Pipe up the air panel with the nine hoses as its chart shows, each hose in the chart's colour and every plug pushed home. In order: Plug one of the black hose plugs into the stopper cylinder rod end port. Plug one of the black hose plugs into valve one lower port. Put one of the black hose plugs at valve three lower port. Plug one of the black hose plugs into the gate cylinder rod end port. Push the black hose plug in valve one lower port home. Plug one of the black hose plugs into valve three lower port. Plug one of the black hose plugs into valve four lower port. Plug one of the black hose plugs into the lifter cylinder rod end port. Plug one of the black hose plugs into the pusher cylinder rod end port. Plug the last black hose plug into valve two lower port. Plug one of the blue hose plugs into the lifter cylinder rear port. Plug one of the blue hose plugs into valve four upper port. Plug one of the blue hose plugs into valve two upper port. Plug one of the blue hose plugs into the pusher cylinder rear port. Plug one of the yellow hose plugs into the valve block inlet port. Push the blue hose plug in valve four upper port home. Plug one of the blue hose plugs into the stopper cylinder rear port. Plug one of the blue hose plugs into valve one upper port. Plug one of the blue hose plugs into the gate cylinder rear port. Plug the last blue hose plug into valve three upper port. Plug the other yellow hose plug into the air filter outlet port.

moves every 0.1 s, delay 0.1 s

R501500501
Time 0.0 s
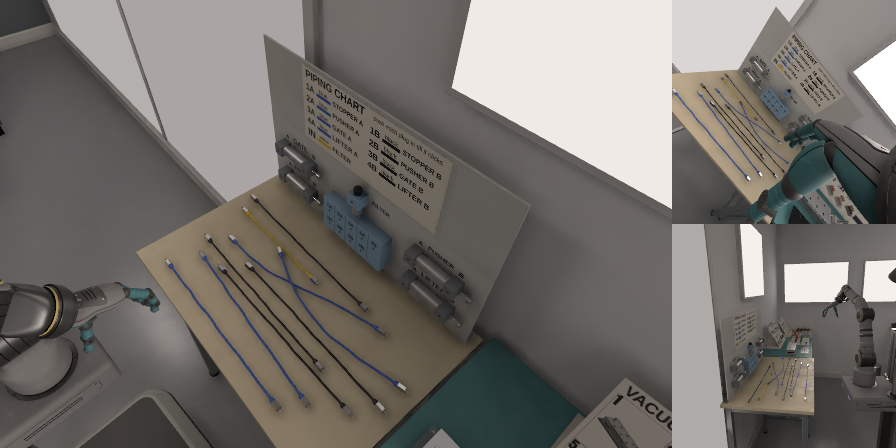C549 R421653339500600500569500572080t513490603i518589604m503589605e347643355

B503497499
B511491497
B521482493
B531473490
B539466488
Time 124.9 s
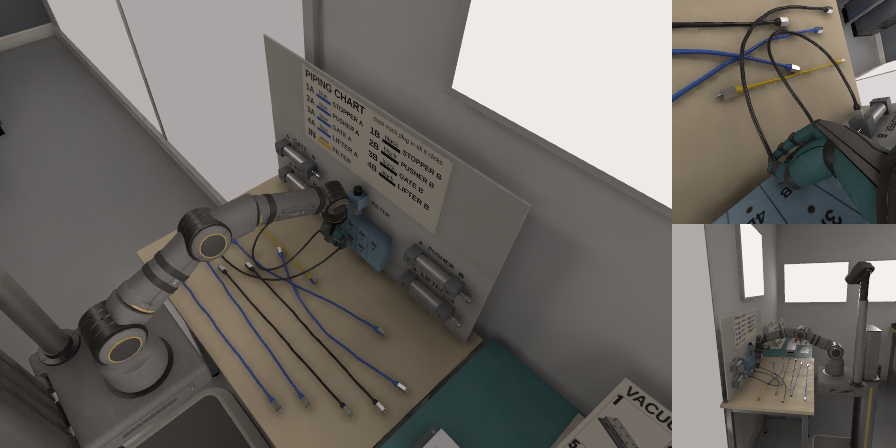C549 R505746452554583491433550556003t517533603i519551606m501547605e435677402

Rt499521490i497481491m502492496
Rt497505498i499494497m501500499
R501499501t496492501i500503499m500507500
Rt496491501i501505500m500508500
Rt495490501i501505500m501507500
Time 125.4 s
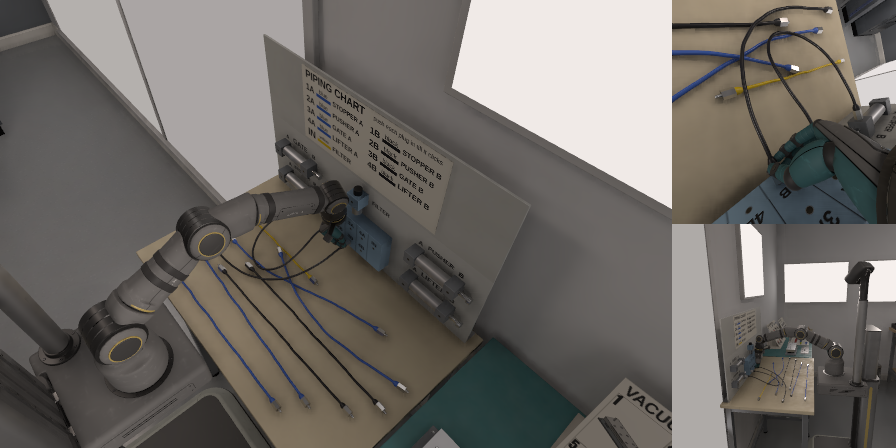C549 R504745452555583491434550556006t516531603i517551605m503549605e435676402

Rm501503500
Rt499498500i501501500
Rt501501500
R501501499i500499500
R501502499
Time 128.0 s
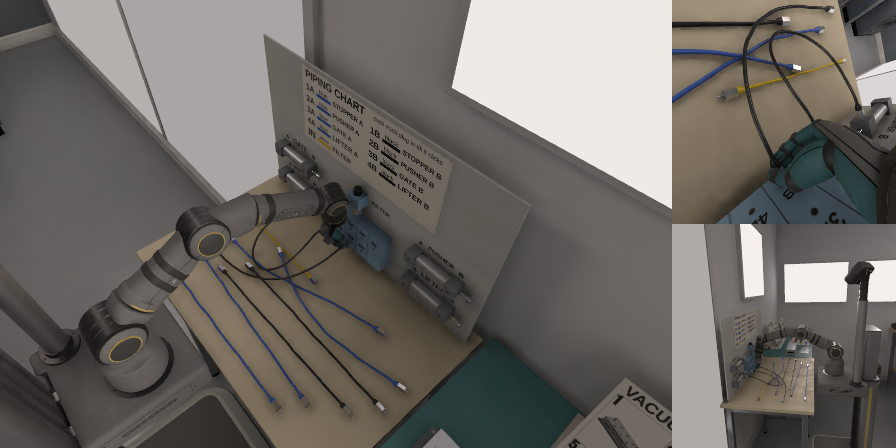C549 R505746451555583491434550556009t513528604i517550605m504550605e434676401

Ri499491497m500495498
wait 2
R500500499
R500500498
R499500498
R499500497
R498500498
R498500498t501514495i500491496
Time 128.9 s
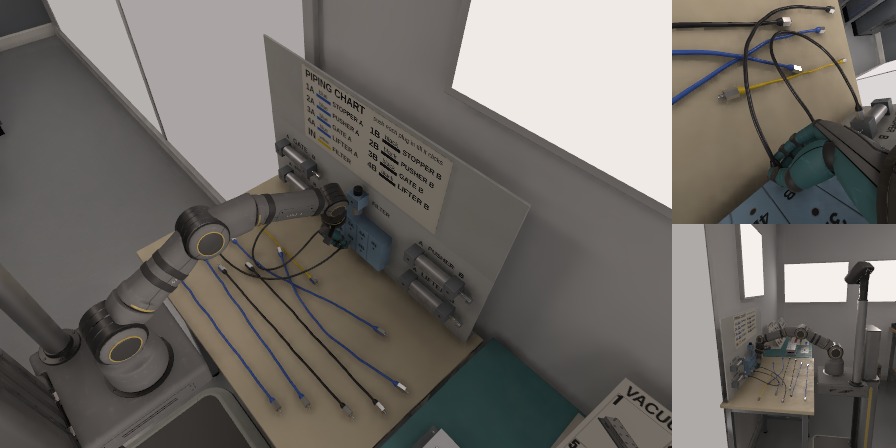C549 R504746451555583491434550556008t513529604i517549605m503550605e434675401

Rt502516494i500490496
Rt502518493i500489496m500495498
Rt503519493i499488496
Ri499488495
Ri499487495m501494498
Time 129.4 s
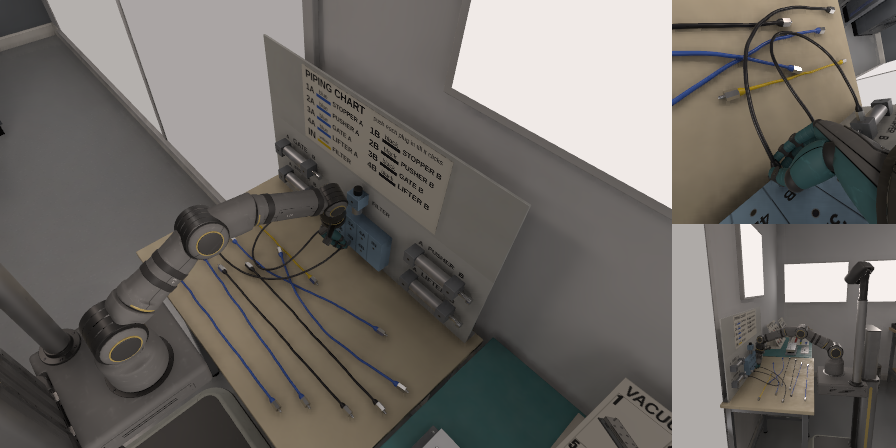C549 R504746451555583491434550556007t512529604i517549605m503549604e434674401

hold
Rt503520493
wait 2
R499500498
R497500497
R496500495
R494500494t503521491i500486494m500493497
R493500493
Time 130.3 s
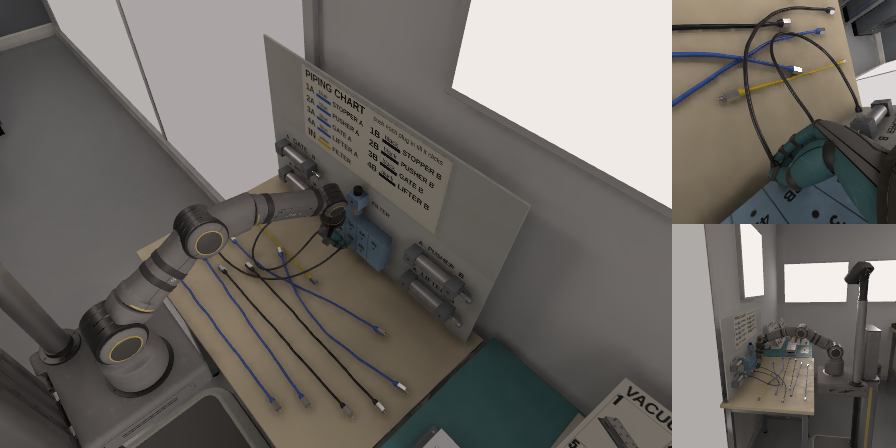C549 R504746450555583491434550556006t511530604i517548605m504548605e433674401

R494501493t503513495i500491497m500495498
R495502494t502504499i500499500m500498500
R495502494t502499501i500501501m500500501
R495501494
R496500495t502502500i500499500m500499500
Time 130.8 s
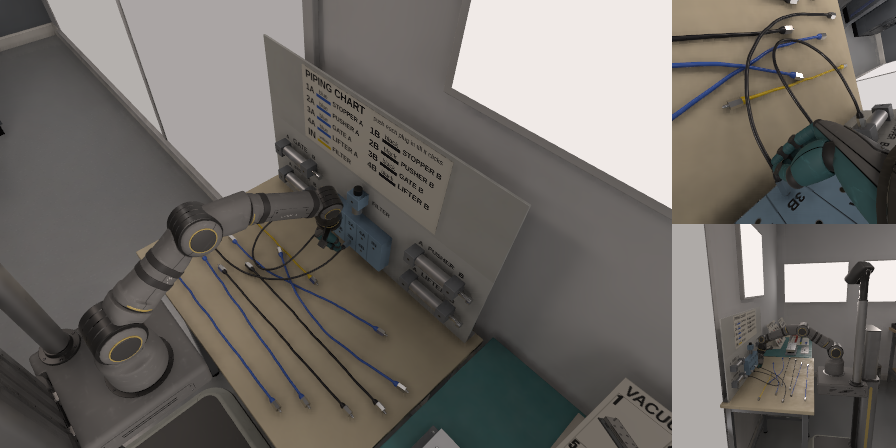C549 R501746448555583491434550556000t512536603i518543604m504546604e432670400

Rt502504499i500497499
Rt501498501i500501501m500499500
Rt501501502i500498501m500496501
R500500499
Rt501504500i500496499m500496500
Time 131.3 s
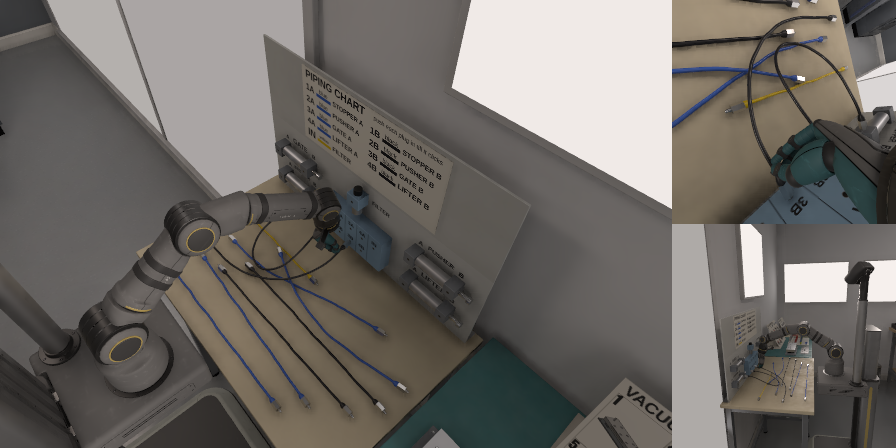C549 R500746447555583491434550556000t512534605i518543605m504544605e431669399

Rt501507499m500499499
Rt501510496i499495498m500497498
Rt502511496i499494498
Rt502511496m500496499
Rt502511496i499493497m500496498
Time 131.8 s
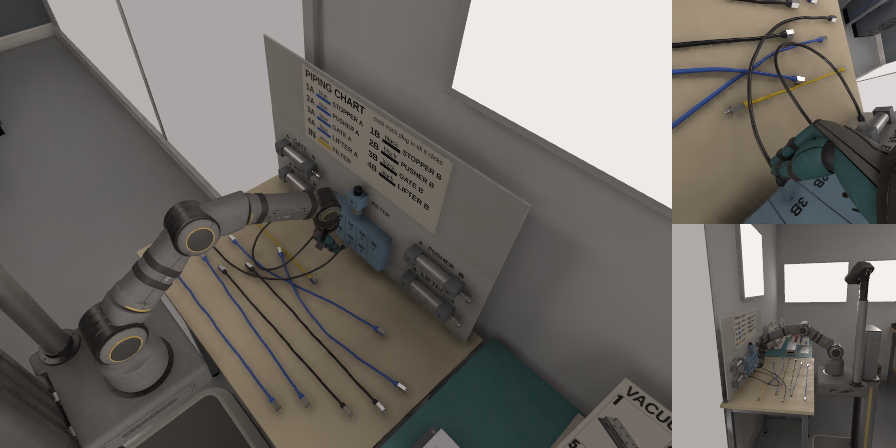C549 R500746447555583491434550556000t511536605i517541605m503542605e431669399

Rt503512495i499492497
Rt503514495i499492497m500496498
Rt503515494i500491496m501495498
Rt503516494i500490496
Rt504517493m501494497
Rt503518493i498489495m500494497
Rt503519493
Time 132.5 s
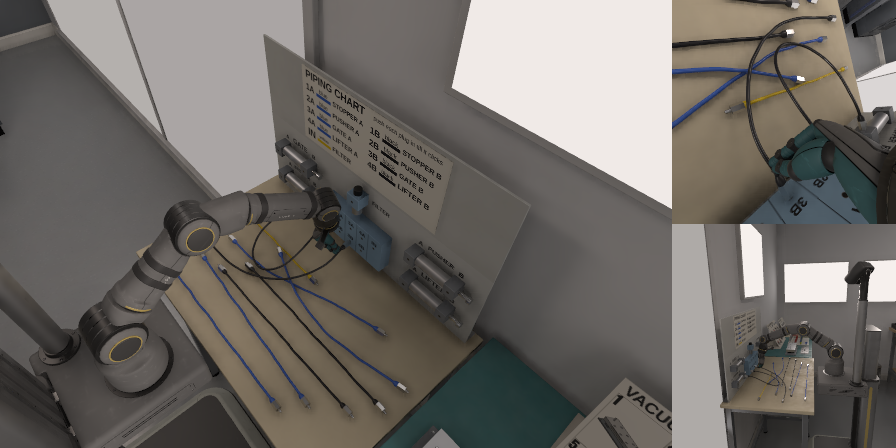C549 R500746447555583491434550556000t512538604i520540605m504541605e431669399

Rt503514494i498493496m500496497
Rt504499499i501503500m500504499
Rt503486501i501512501m500508499
Rt503483501i501515502m500512501
Rt502483502i501517501m500512501
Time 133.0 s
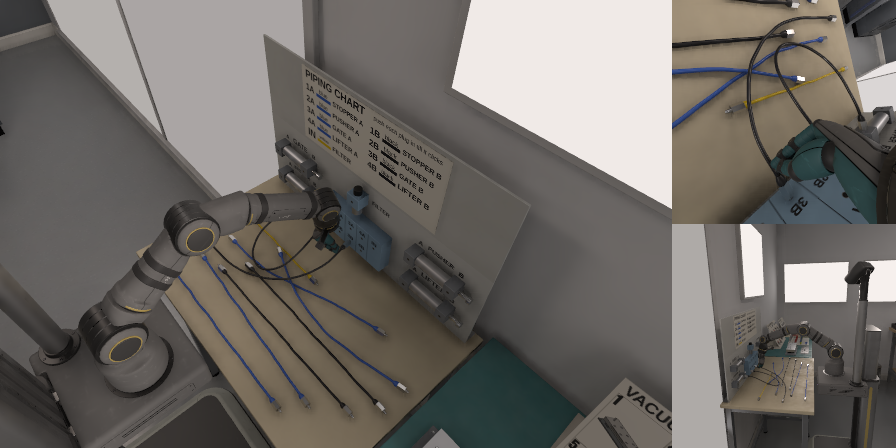C549 R500746447555583491434550556000t510540603i517541604m503544604e431669399

Ri502515501
Ri501505500
Ri501500500
Ri500497500
R501499501
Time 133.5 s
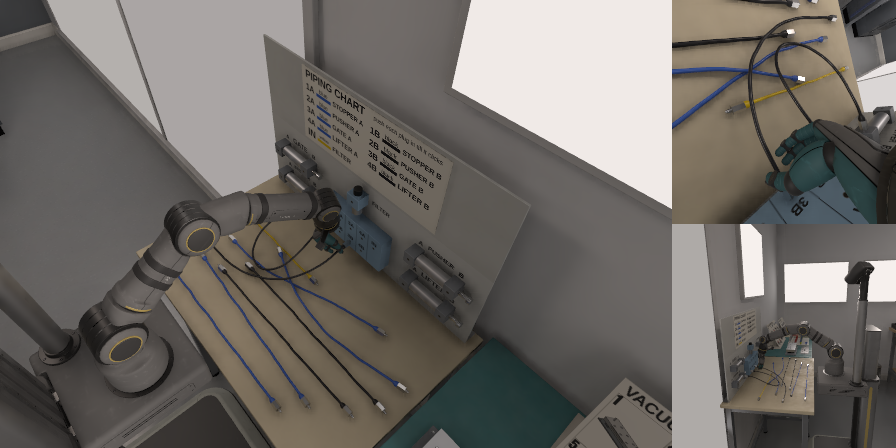C549 R500746447555583491434550556021t512523605i518557605m503556605e431669399

R503499502
R504500503
R505500504
R505500504
R505499505
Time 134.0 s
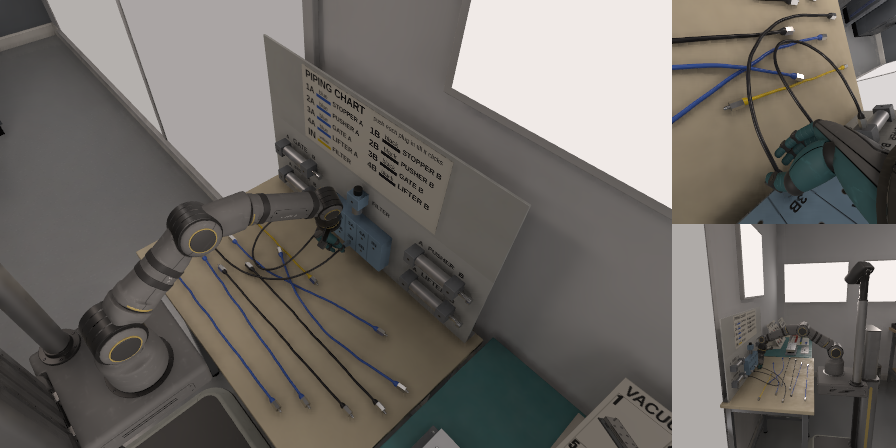C549 R501746448555583491434550556020t512523605i518556605m503556605e432670400

R505500504
R505500504
R505501503
R505501503
R505501502
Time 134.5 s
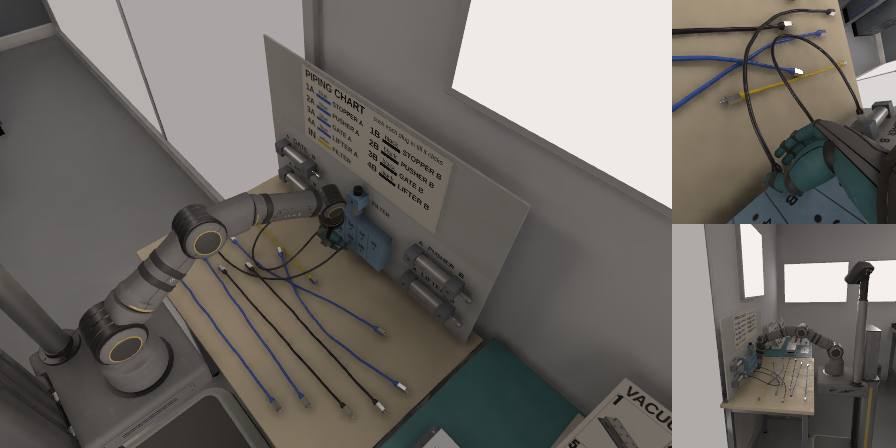C549 R503746450555583491434550556020t512523605i518556605m503556605e433673401

R505501503
R505500503
R504501502
R503500501
R502500501
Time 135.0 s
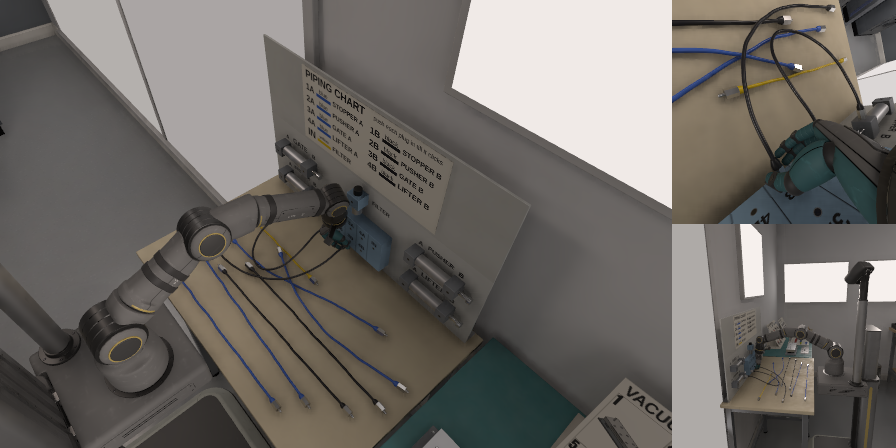C549 R505747451555583491434550556020t512523605i518556605m503556605e435676401

hold
R501500500
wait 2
Rt500504500i500496500m500497500
Rt500506500i500495500m500495500
Ri500494500m500495500
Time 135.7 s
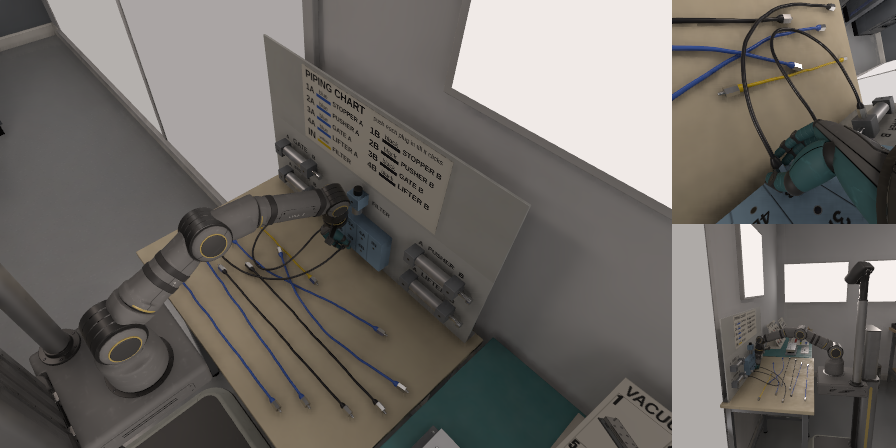C549 R505747451555583491434550556019t512523605i518555605m503556605e435677401

Rt500501500i500494500m500495500
Ri500494500m500495500
Ri499499500m500494500
Rt501510498i499495498m500498499
Rt502520493i499490495m501497497
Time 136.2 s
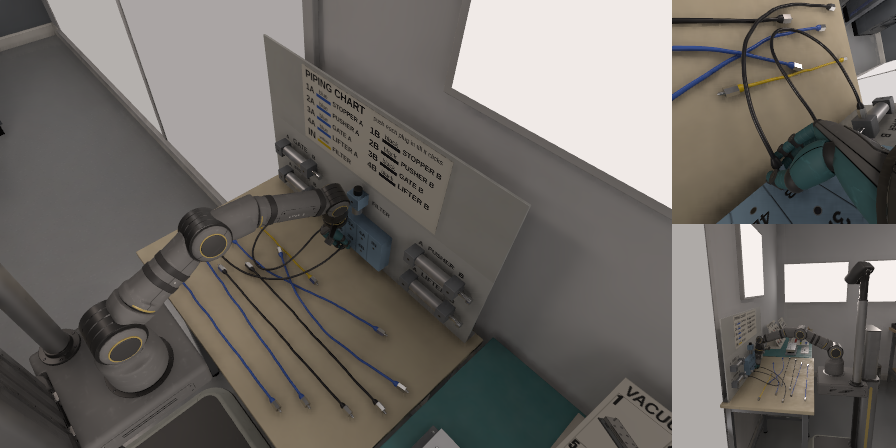C549 R505747451555583491434550556011t512525605i518549606m503549606e435677401

Rt503529488i499483493m501494496
Rt503528487i499483492m501492495
Rt502523490m500491496
Rt502520490
Ri497490495
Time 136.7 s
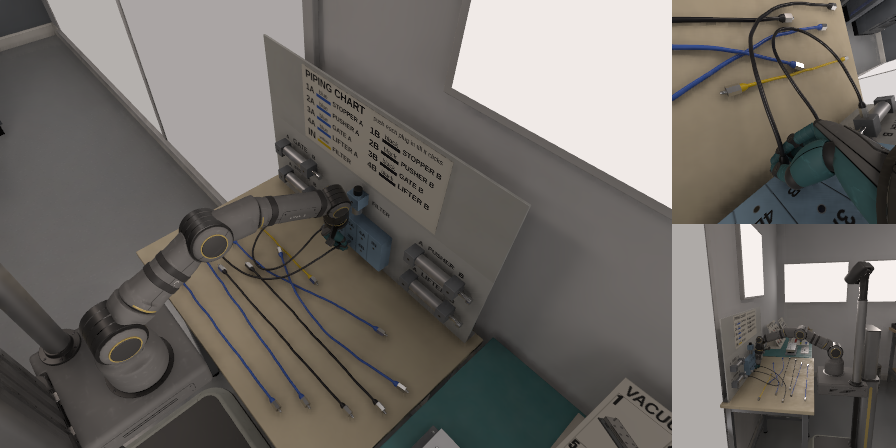C549 R506747451555583491434550556000t514535603i520541603m503548604e435677401

hold
hold
Rt502520490i498489495
hold
hold
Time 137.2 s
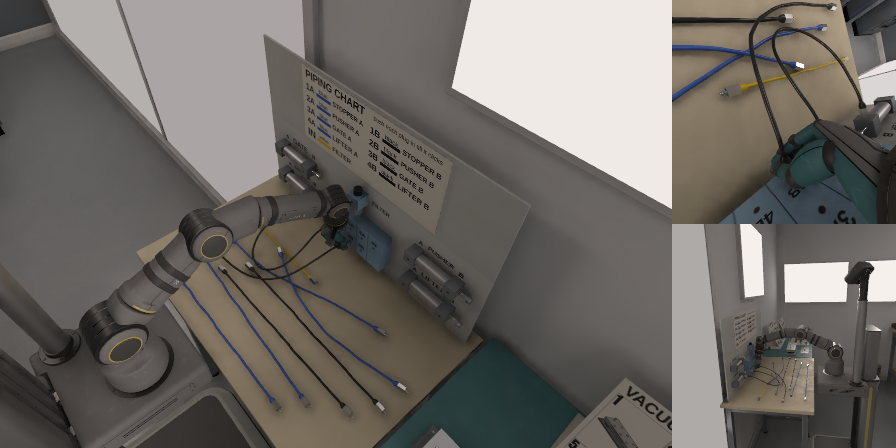C549 R506748451555583491434550556000t514536602i517542603m503548605e435677401

R498497502i500488494
R498496501
R497496501
R496496500
R495496499t502520490m501491496
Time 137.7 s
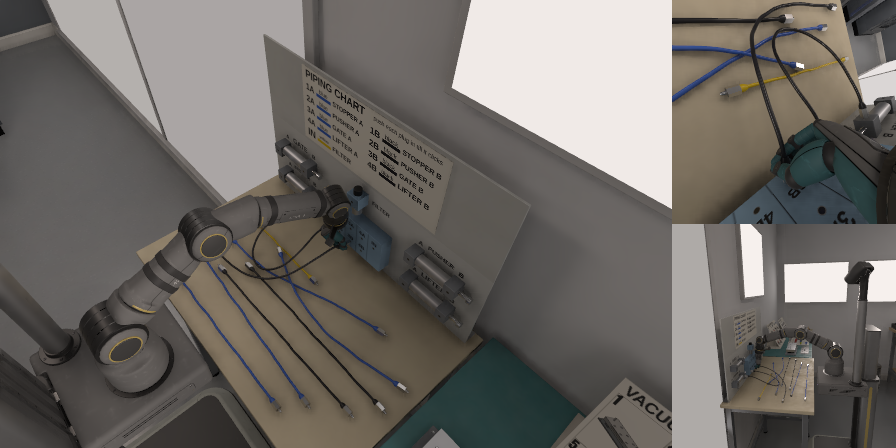C549 R505748451555583491434550556000t514536602i518541603m503548605e435676401

R494496498
R493496497
R492496497
R492497497
R492496498i499489495
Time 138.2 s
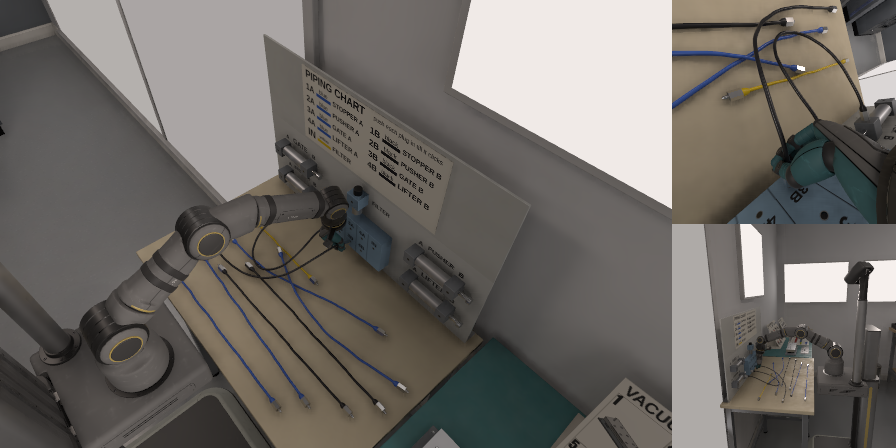C549 R504748449555583491434550556000t512539602i518540603m504546604e434674401

R494496498
R495497499
R496497499m500494497
hold
Rt502497504i503500502m499498502
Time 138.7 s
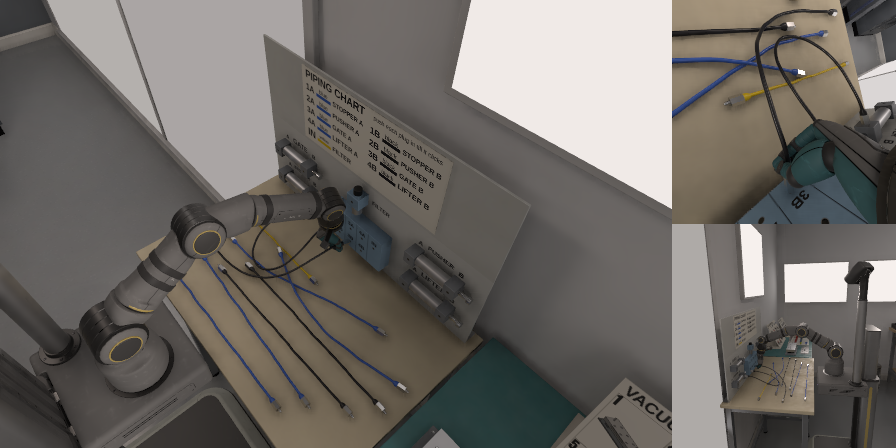C549 R503747448555583491434550556000t510539601i515541604m504544604e433672400

hold
Rt502499503i503498501m500496501
Rt501505500i501494498m500500499
Rt502511496i499492497m501495497
Rt502519493i498488495m501492496
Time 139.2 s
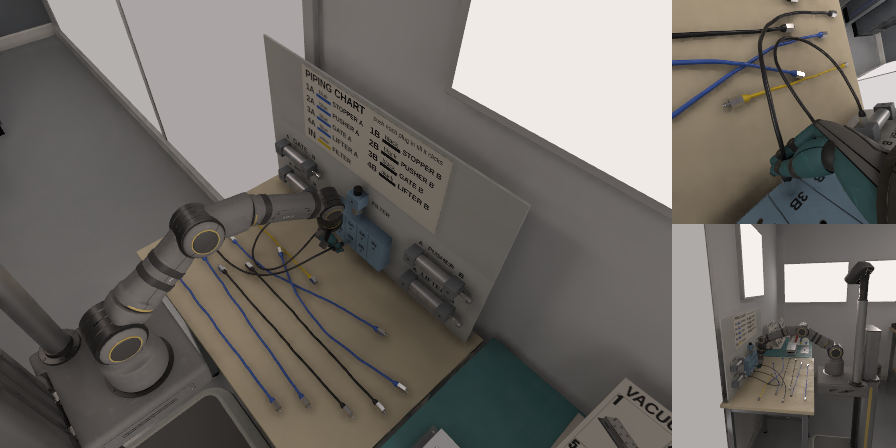C549 R502747448555583491434550556000t512536606i518542606m503544606e433671400

R499499500t503526489i497483492m501488495
Rt504527488i498483492m500488495
Rt504528487i498483491
Rt504530486i497483491m498489494
Rt504530485
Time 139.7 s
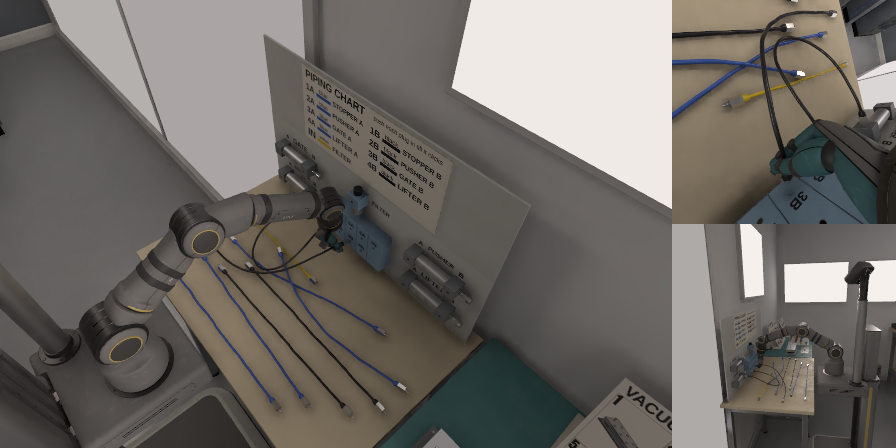C549 R502747448555583491434550556000t513537605i518539604m507541606e433671400

hold
Rt504530485
hold
Ri497483491m499489494
hold
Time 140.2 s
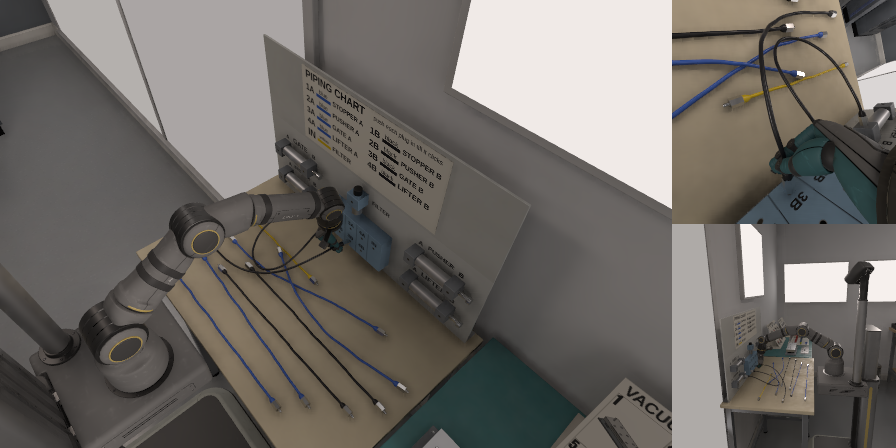C549 R502747448555583491434550556000t512538605i518539604m505541606e433671400

hold
hold
hold
hold
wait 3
Rt504526488i498485492m501490494
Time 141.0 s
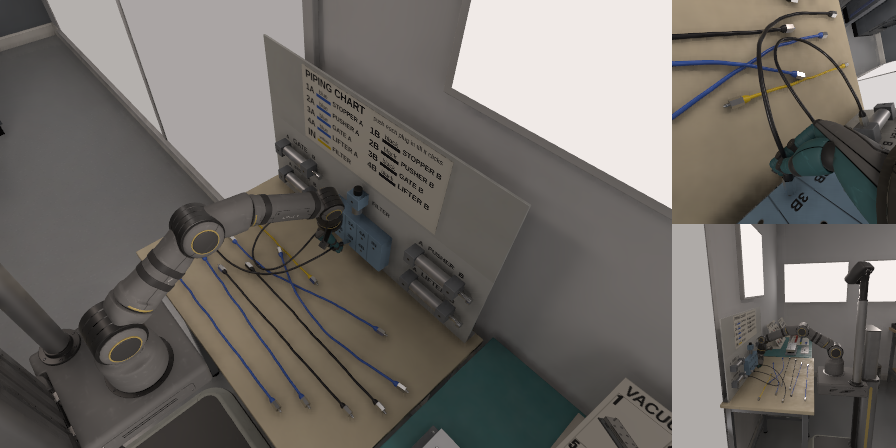C549 R502747448555583491434550556000t512539605i518539604m503541606e433671400

Rt505528487i497484491
Rt505529485i497483490m501489493
hold
Rt504526487i497485492m499490494
Rt504527486i497484492m501489494
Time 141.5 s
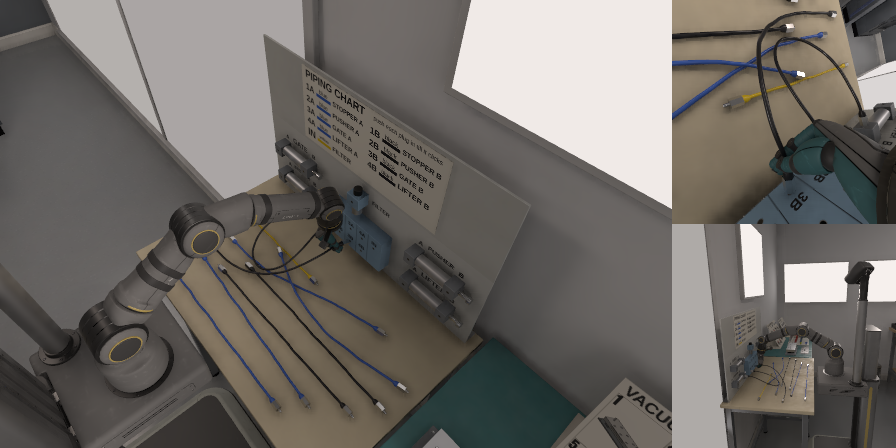C549 R502747448555583491434550556000t512540604i518538604m504540606e433671400

hold
hold
Ri497482490
Rt505527486
hold
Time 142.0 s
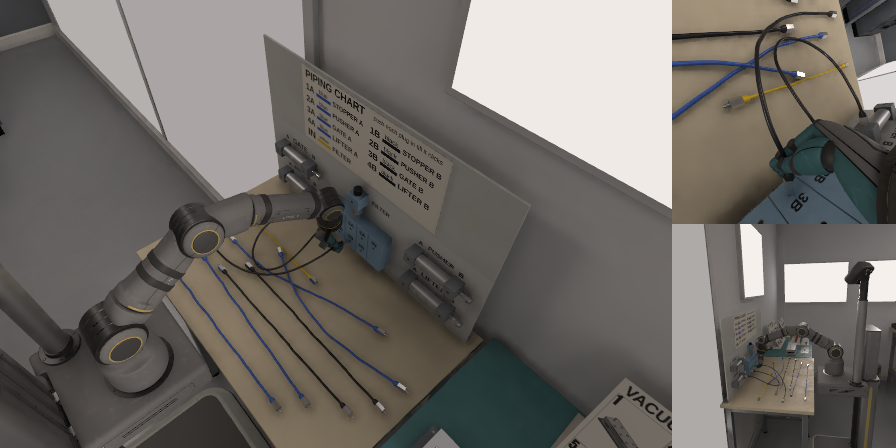C549 R502747448555583491434550556000t511541604i518539604m502540606e433671400

hold
R501498501
R502498502i497483491
R503498502t504519491i498489494m502493495
R503498503t502508497i499496498m502496497
Rt502492500i500507501m501505499
Rt502486500i500514501m501511499
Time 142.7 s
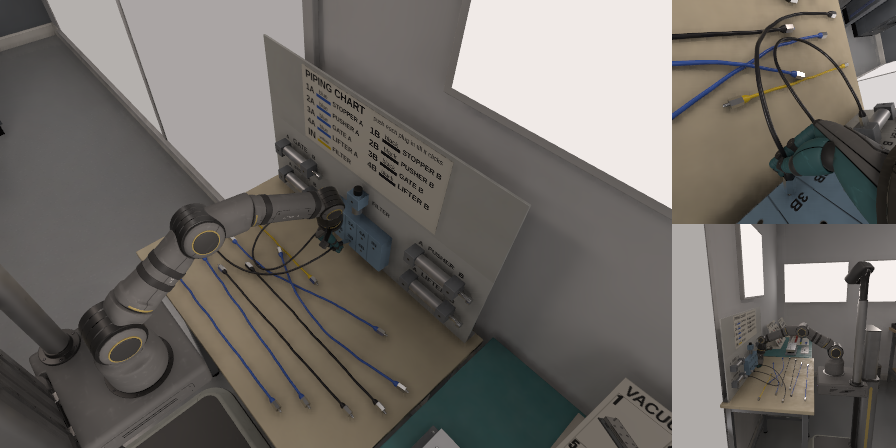C549 R502747448554583491433550556000t511541604i518538604m502541606e433672400

Rt502483500i500516501m500514500
Rt501487500i500514500m501512499
Rt500496500i500504500m501508499
Rt499498500i500501500m502506499
Rm500501500
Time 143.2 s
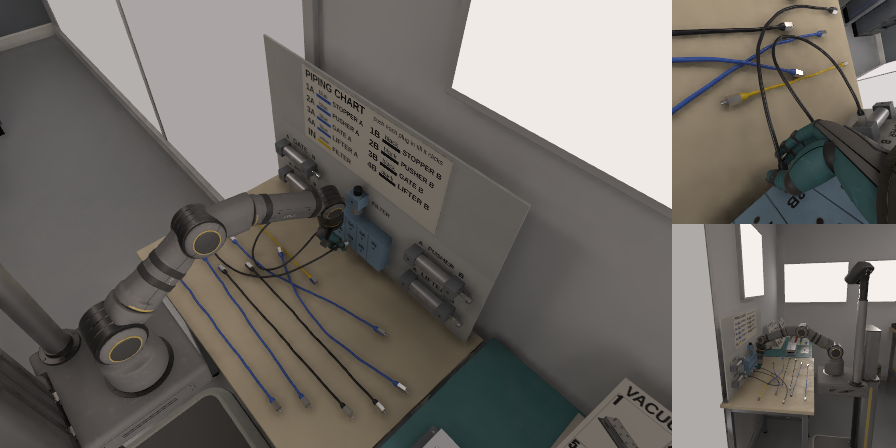C549 R503747449555583491434550556018t513525604i518556605m504556604e433672400

Rt500497500i500502500m500500501
hold
Ri500501500
hold
hold
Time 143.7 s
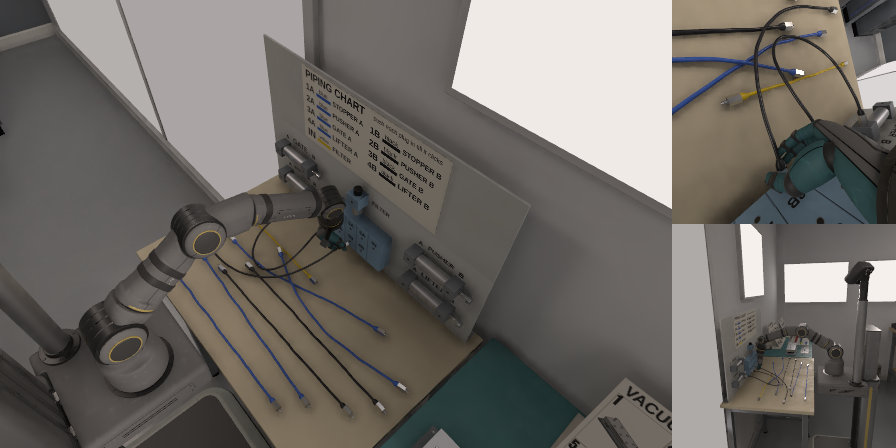C549 R503747449555583491434550556022t513522604i518557605m504557605e433672400

hold
R501499500
R502499501
R503499502
R504500502
R504500502
R503499503
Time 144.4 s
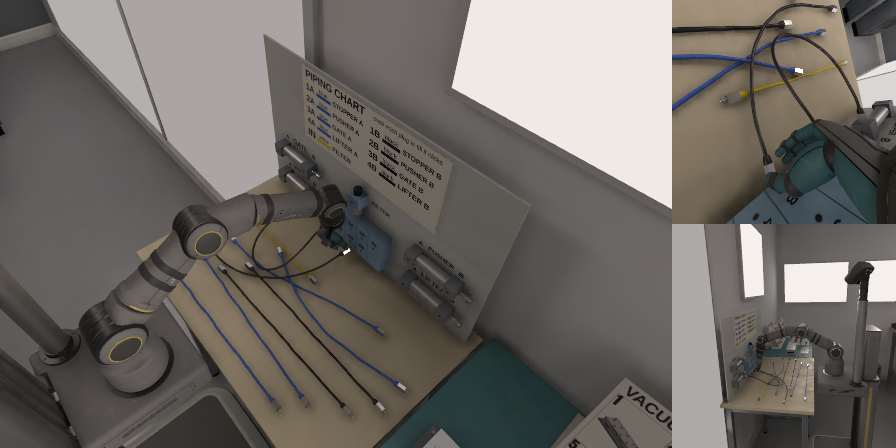C549 R503747450555583491434550556022t513522604i518557605m504557605e434673400

R503499503
R503499503
R504499502
R503499502
hold
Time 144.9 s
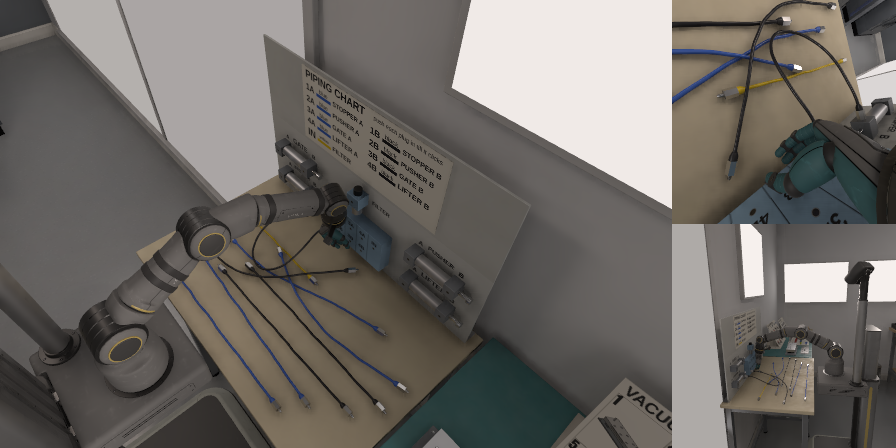C549 R505746451555583491434550556022t513522604i518557605m504557605e435675401

R501499501
hold
R501500500
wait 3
R499499498
R496497497
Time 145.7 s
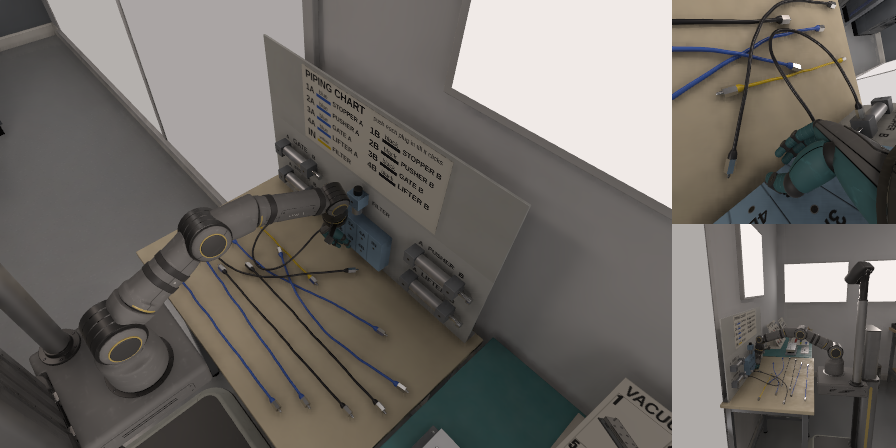C549 R505746451555583491434550556022t513522604i518557605m504557605e435676401

R493495494
R488492491e488482498
R483489489501503501500
R478485489502506501500
R472481492503510502500
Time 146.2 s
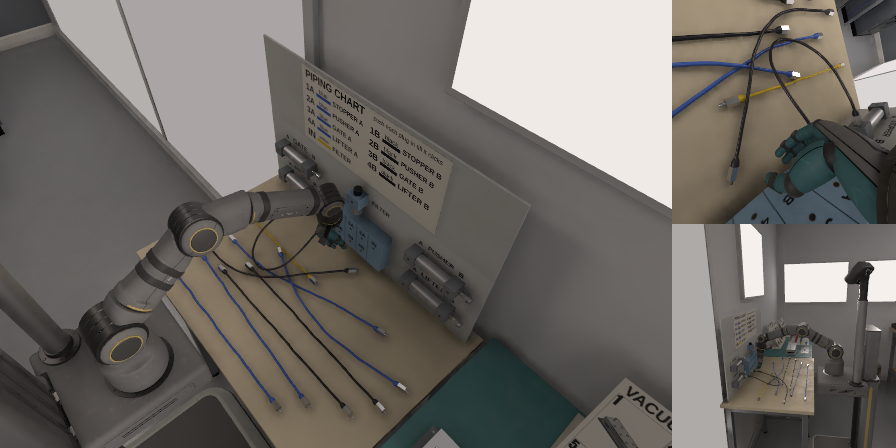C549 R501744449555583491434549557022t513522604i518557605m504557605e432671400

R468479495504514503500
R465477498505517504500
R463477500506520505500
R462477500506521505500
R462478501506522505500
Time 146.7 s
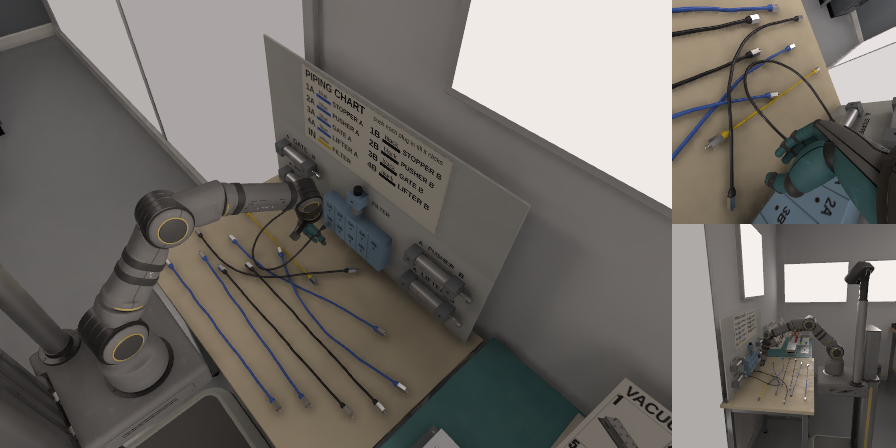C549 R486735447548587485448542575022t513522604i518557605m504557605e419656394

R462481503506521505500
R463486505506521504500
R463491507506522504500
R463496509507522505500
R463499511507522505500
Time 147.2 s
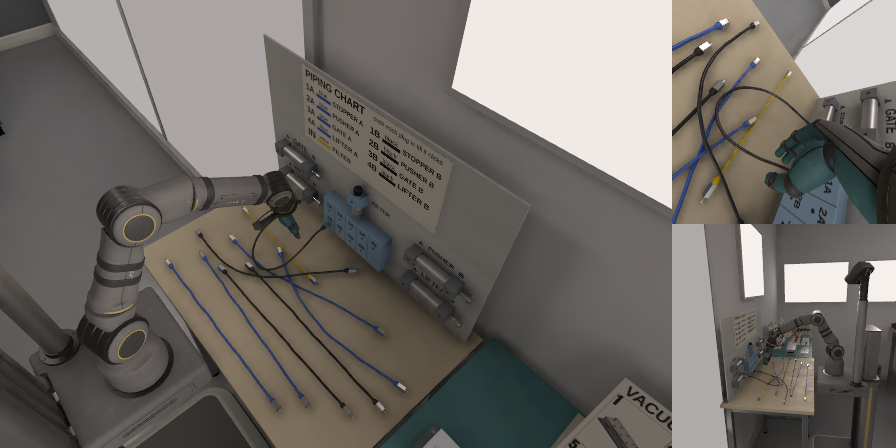C549 R472729448538590480469533589022t513522604i518557605m504557605e410650390

R463500512507522505500
R463500512507522505500
R463501512507522504500
R464501512507521504500
R464501512507521504500
